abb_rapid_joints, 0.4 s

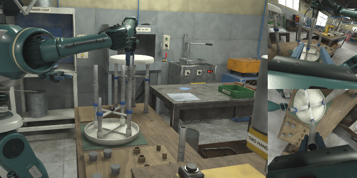R joints 105 49 -90 79 -82 103 -66, 522 -313 425, 0 0 -100, 99 12 0, 27. L joints 69 59 -102 91 12 54 -128, 458 143 292, 12 -99 0, -99 -12 0, 56. Torso joints 444. Base. Camera -476 -1082 607, 78 58 -25, 60 -80 2
T_ROB_R: MoveAbsJ [105.0,48.7,-90.4,79.4,-82.2,102.5,-65.6], vmax, fine, tool0;
T_ROB_R: g_MoveTo 26.5;
T_ROB_L: MoveAbsJ [69.4,59.3,-102.3,90.8,12.2,53.7,-127.9], vmax, fine, tool0;
T_ROB_L: g_MoveTo 55.6;
Set_torso [444.1];
Set_base [0.0,0.0,0.0];

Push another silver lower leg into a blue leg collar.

T_ROB_R: MoveAbsJ [104.4,49.0,-90.5,80.1,-82.4,101.9,-65.3], vmax, fine, tool0;
T_ROB_R: g_MoveTo 0.7;
